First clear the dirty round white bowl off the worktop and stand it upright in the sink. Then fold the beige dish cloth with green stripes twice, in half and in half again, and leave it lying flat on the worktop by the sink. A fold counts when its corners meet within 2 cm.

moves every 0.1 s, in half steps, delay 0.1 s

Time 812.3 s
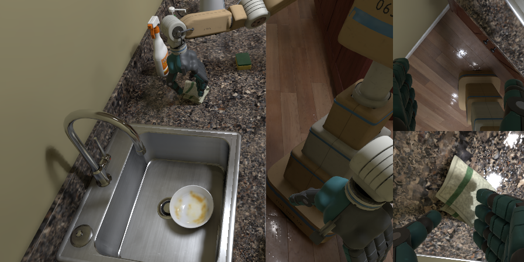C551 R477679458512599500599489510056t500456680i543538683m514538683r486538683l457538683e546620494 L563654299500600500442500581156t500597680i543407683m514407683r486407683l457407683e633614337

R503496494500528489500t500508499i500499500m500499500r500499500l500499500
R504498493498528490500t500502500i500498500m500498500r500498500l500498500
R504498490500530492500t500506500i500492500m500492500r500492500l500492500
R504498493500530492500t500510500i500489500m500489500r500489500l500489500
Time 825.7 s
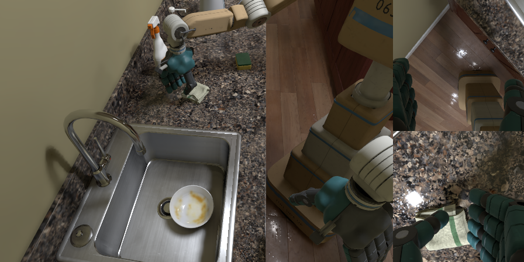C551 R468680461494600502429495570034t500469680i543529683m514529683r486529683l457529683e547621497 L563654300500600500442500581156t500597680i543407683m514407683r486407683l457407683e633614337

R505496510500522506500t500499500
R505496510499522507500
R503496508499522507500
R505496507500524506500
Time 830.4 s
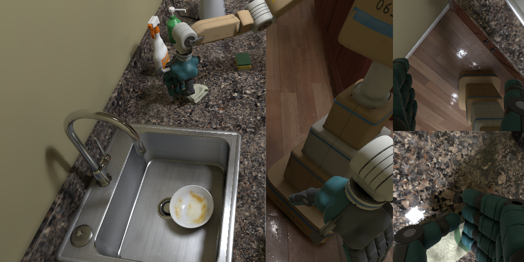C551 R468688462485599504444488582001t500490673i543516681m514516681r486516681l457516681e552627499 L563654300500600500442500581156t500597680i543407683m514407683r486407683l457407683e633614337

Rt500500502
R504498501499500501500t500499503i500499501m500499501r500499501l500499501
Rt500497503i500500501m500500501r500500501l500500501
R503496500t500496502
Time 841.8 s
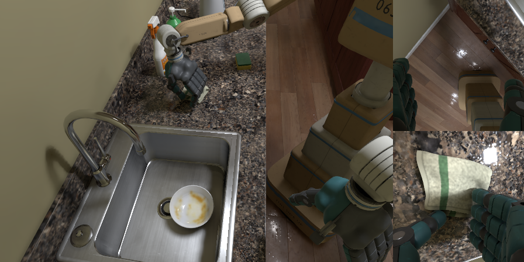C551 R476686454517598494591482464043t500464680i543533683m514533683r486533683l457533683e543616488 L563654299500600500442500581156t500597680i543407683m514407683r486407683l457407683e633614337

R501498501
Ri500502500
Rm500501500
Rt500495500
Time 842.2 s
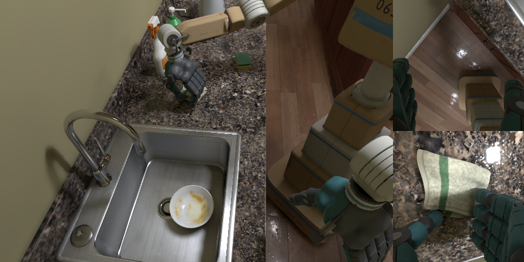C551 R475686454514599494592484463054t500457680i543537683m514537683r486537683l457537683e544617489 L563654300500600500442500581156t500597680i543407683m514407683r486407683l457407683e633614337

Rt500502500i500499500m500499500r500499500l500499500
R506496503t500506500i500498500m500498500r500498500l500498500
R506492503t500509499i500497500m500497500r500497500l500497500
R506488503t500507499
R506484500i500498500m500498500r500498500l500498500
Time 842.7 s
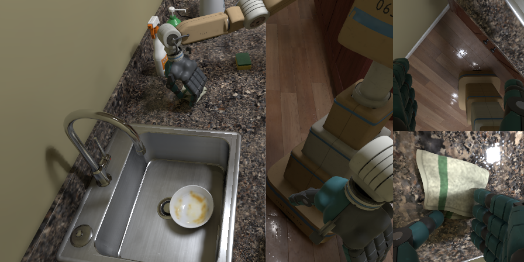C551 R475686454515599494592484463048t500461680i543535683m514535683r486535683l457535683e544617489 L563654300500600500442500581156t500597680i543407683m514407683r486407683l457407683e633614337

R506480500t500502500i500498500m500498500r500498500l500498500
R506476500
R506474500t500500501
R503474500t500497501i500503500m500503500r500503500l500503500
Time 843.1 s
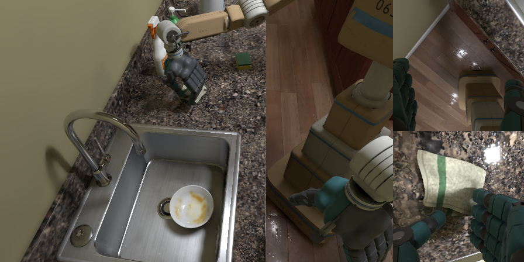C551 R475682454515599494592484463043t500464679i543533683m514533683r486533683l457533683e544617490 L563654299500600500442500581156t500597680i543407683m514407683r486407683l457407683e633614337

R503480503500496500500t500495501i500505500m500505500r500505500l500505500
R503488503500490500500t500498500i500502500m500502500r500502500l500502500
R504494504500484503500t500494500i500505500m500505500r500505500l500505500
R505494507500478503500t500498500i500502500m500502500r500502500l500502500
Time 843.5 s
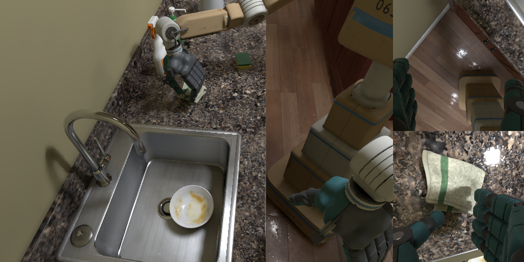C551 R475680455514599495594485470050t500461680i543537683m514537683r486537683l457537683e543616490 L563654299500600500442500581156t500597680i543407683m514407683r486407683l457407683e633614337

R505494510502474504500t500493500i500506500m500506500r500506500l500506500
R502492510500470506500t500498500i500501500m500501500r500501500l500501500
R502494510500468506500t500493500i500506500m500506500r500506500l500506500
R502494510500468506500t500498500i500501500m500501500r500501500l500501500
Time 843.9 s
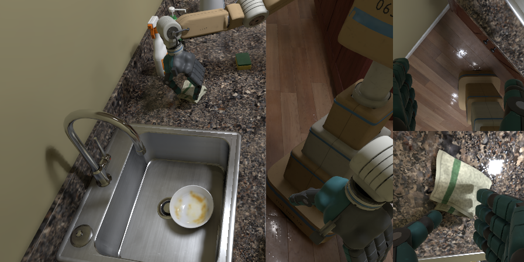C551 R475679457513599498598487488058t500457680i543540683m514540683r486540683l457540683e544617491 L563654299500600500442500581156t500597680i543407683m514407683r486407683l457407683e633614337

R503494508500468506500t500493500i500507500m500507500r500507500l500507500
R503494508499468504500t500498500i500501500m500501500r500501500l500501500
R502492510499466504500t500493500i500507500m500507500r500507500l500507500
R503492511502468504500t500498500i500501500m500501500r500501500l500501500
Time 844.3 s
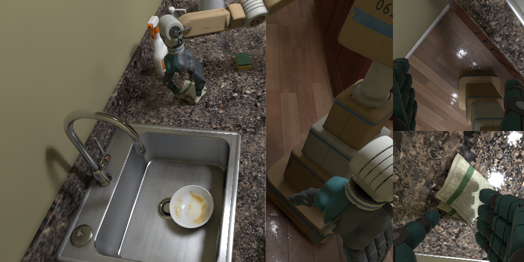C551 R474679459509600500599491513066t500453680i543545683m514545683r486545683l457545683e544618493 L563654299500600500442500581156t500597680i543407683m514407683r486407683l457407683e633614337

R505494510502468504500t500493500i500506500m500506500r500506500l500506500
R506496508500468506500t500498500i500501500m500501500r500501500l500501500
R505496510499468504500t500493500i500506500m500506500r500506500l500506500
R505496510499468501500t500498500i500501500m500501500r500501500l500501500
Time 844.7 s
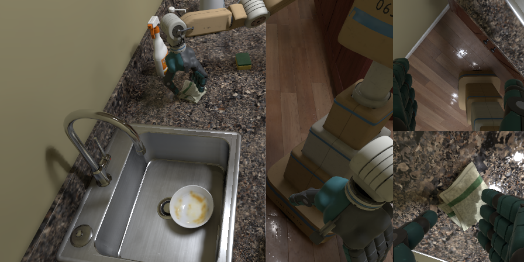C551 R474679461505600502591494540075t500448680i543549683m514549683r486549683l457549683e546620496 L563654299500600500442500581156t500597680i543407683m514407683r486407683l457407683e633614337

R505494510499468501500t500493500i500506500m500506500r500506500l500506500
R506496511497468503500t500498500i500501500m500501500r500501500l500501500
R506496511497468503500t500493500i500506500m500506500r500506500l500506500
R506496511499468501500t500498500i500501500m500501500r500501500l500501500
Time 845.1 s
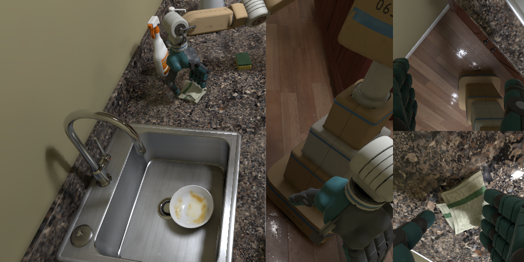C551 R474679463503600502580496559082t500445680i543553683m514553683r486553683l457553683e547621498 L563654299500600500442500581156t500597680i543407683m514407683r486407683l457407683e633614337

R505496510499468501500t500493500i500506500m500506500r500506500l500506500
R505498510499470501500t500498500i500501500m500501500r500501500l500501500
R507500510499472501500t500493500i500506500m500506500r500506500l500506500
R507498510499474501500t500498500i500501500m500501500r500501500l500501500
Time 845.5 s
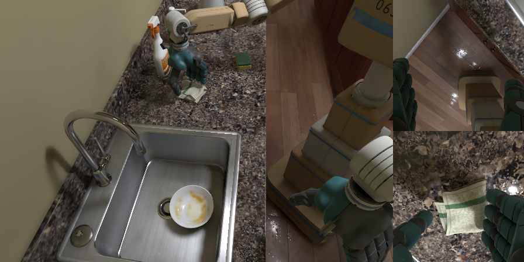C551 R475679465502600502564497577090t500441680i543556683m514556683r486556683l457556683e548621501 L563654299500600500442500581156t500597680i543407683m514407683r486407683l457407683e633614337

R506496508499480501500t500493500i500506500m500506500r500506500l500506500
R503496506499486501500t500489500i500510500m500510500r500510500l500510500
R503498503501492501500t500490500i500510500m500510500r500510500l500510500
hold
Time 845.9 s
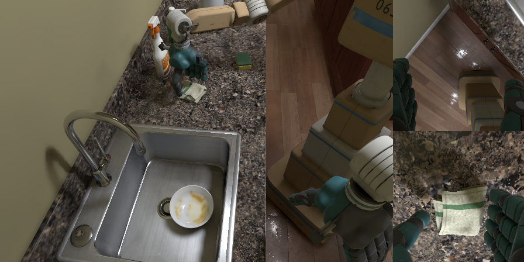C551 R475679467501600502552498586108t500432680i543566684m514566684r486566684l457566684e549622503 L563654300500600500442500581156t500597680i543407683m514407683r486407683l457407683e633614337

hold
hold
R504496504497500500500t500501500i500498500m500498500r500498500l500498500
R505496510497498500500t500504500
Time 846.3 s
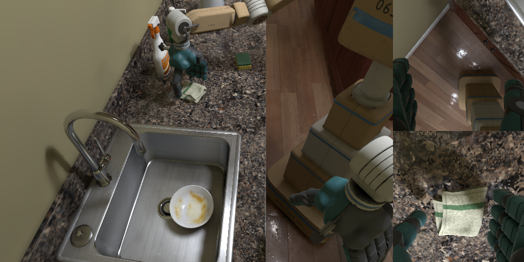C551 R475679467501600501552499586113t500429680i543568683m514568683r486568683l457568683e549622504 L563654299500600500442500581156t500597680i543407683m514407683r486407683l457407683e633614337

R503496514497496503500t500502500
R503496514497494503500t500507500i500493500m500493500r500493500l500493500
R504496520496492502500t500512500i500488500m500488500r500488500l500488500
R502496524494492503500t500512500i500488500m500488500r500488500l500488500
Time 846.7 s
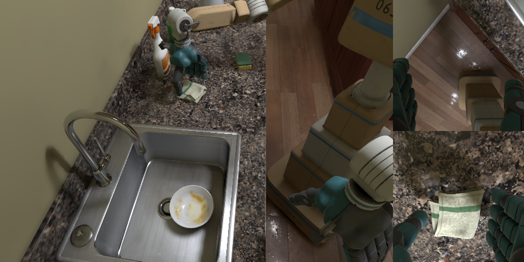C551 R475680470500600499548501588105t500433680i543564683m514564683r486564683l457564683e550622507 L563654300500600500442500581156t500597680i543407683m514407683r486407683l457407683e633614337

R500496524494492503500t500512500i500488500m500488500r500488500l500488500
R501498523494492503500t500512500i500488500m500488500r500488500l500488500
R501498523494492503500t500512500i500488500m500488500r500488500l500488500
R501498523496492502500t500512500i500488500m500488500r500488500l500488500
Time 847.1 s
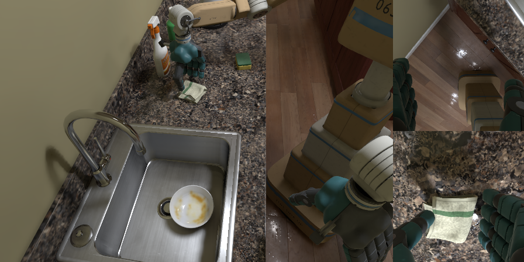C551 R474680475498600495543505590077t500446680i543549684m514549684r486549684l457549684e551621513 L563654300500600500442500581156t500597680i543407683m514407683r486407683l457407683e633614337

R500500524t500512500i500488500m500488500r500488500l500488500
R498502523499498501500t500512500i500488500m500488500r500488500l500488500
R501504517t500512500i500489500m500489500r500489500l500489500
R502504515t500512500i500495500m500495500r500495500l500495500
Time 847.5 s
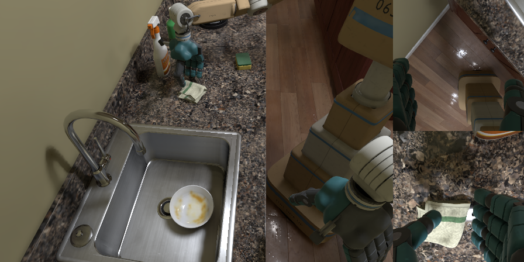C551 R473681479497600493539507592051t500458681i543535684m514535684r486535684l457535684e552620517 L563654300500600500442500581156t500597680i543407683m514407683r486407683l457407683e633614336

R503504511t500511500i500495500m500495500r500495500l500495500
Rt500506500i500496500m500496500r500496500l500496500
R504498501t500502500i500499500m500499500r500499500l500499500
Rt500505498i500497499m500497499r500497499l500497499
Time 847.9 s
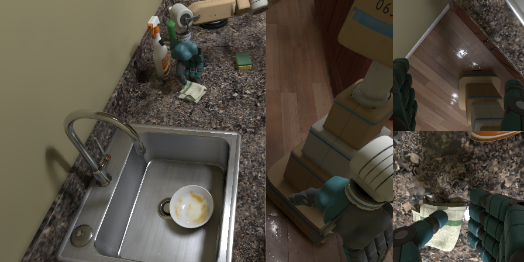C551 R473682481497600493540507592035t500468681i543528684m514528684r486528684l457528684e553620518 L563654300500600500442500581156t500597680i543407683m514407683r486407683l457407683e633614336

Rt500502500i500499500m500499500r500499500l500499500
Rt500503499
Rt500505499i500498500m500498500r500498500l500498500
R504500498t500500501i500499500m500499500r500499500l500499500
R507504498500498500500t500499501
R507506498i500501500m500501500r500501500l500501500
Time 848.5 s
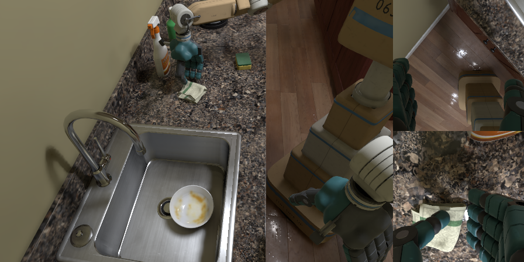C551 R474683481497600493539507592029t500471680i543526683m514526683r486526683l457526683e553621518 L563654300500600500442500581156t500597680i543407683m514407683r486407683l457407683e633614336

R506506500t500499500
R504504498
R503504500
R503504500
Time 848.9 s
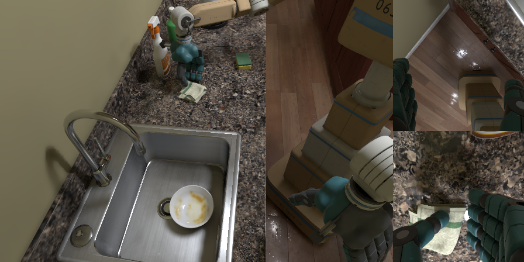C551 R474685481497600493539507592031t500470680i543527683m514527683r486527683l457527683e553621518 L563654299500600500442500581156t500597680i543407683m514407683r486407683l457407683e633614336

R504504501
R504504501
R503502500
R503502500
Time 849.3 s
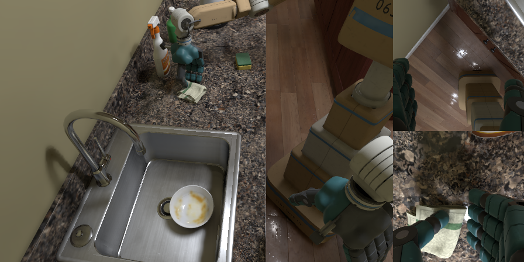C551 R474687481497600493539507592032t500470680i543527683m514527683r486527683l457527683e554622517 L563654299500600500442500581156t500597680i543407683m514407683r486407683l457407683e633614336

R503502497
R504502498
R504502498
R506502500
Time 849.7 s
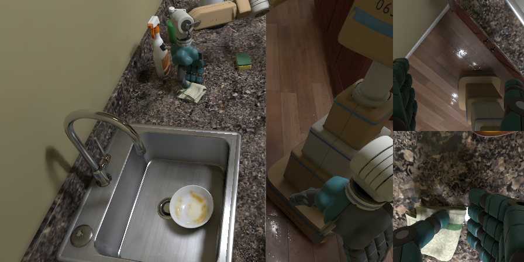C551 R474688481497600493539507592031t500470680i543527683m514527683r486527683l457527683e554622517 L563654299500600500442500581156t500597680i543407683m514407683r486407683l457407683e633614336

R503496500
R504496501t500499501
hold
hold
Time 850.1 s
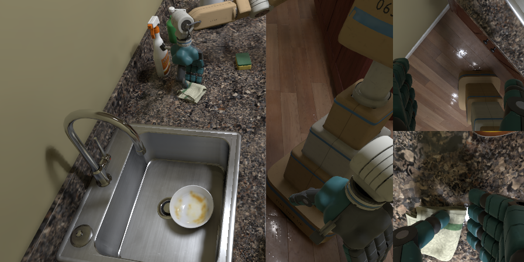C551 R474688481497600493539507592031t500470680i543527683m514527683r486527683l457527683e554622517 L563654299500600500442500581156t500597680i543407683m514407683r486407683l457407683e633614337

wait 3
R506498503t500501500
R507498504499500501500t500504499i500498500m500498500r500498500l500498500
R507500507t500504500i500495500m500495500r500495500l500495500
R506500508496500502500t500506498i500498499m500498499r500498499l500498499
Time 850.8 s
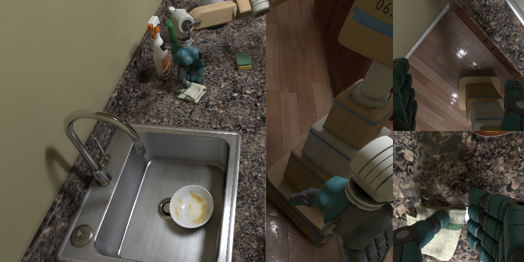C551 R474688481496600492539508592029t500471680i543526683m514526683r486526683l457526683e554622518 L563654299500600500442500581156t500597680i543407683m514407683r486407683l457407683e633614337

R506498508496500502500t500502500i500498500m500498500r500498500l500498500
R506500508496500502500
R507500507496500502500t500508497i500496499m500496499r500496499l500496499
R507500507496500502500t500516494i500493498m500493498r500493498l500493498
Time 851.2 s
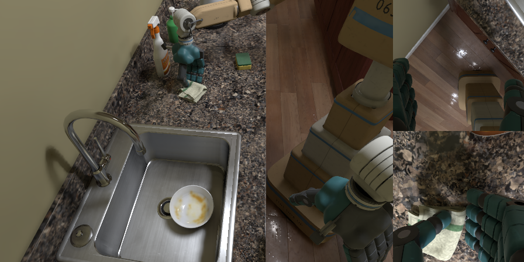C551 R475688482495599489538512592024t500474680i543524683m514524683r486524683l457524683e555622521 L563654300500600500442500581156t500597680i543407683m514407683r486407683l457407683e633614337

R507502507496500502500t500520493i500492498m500492498r500492498l500492498
R507500507496500502500
R506498505t500511496i500495499m500495499r500495499l500495499
R504498504499500501500t500508497i500495499m500495499r500495499l500495499
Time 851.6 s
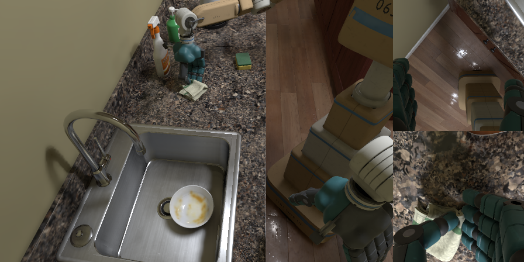C551 R475689483494599486538515591002t500488675i543516681m514516681r486516681l457516681e557622524 L563654300500600500442500581156t500597680i543407683m514407683r486407683l457407683e633614337

R504500501499502501500t500507498
hold
R503498500t500508497i500496499m500496499r500496499l500496499
hold
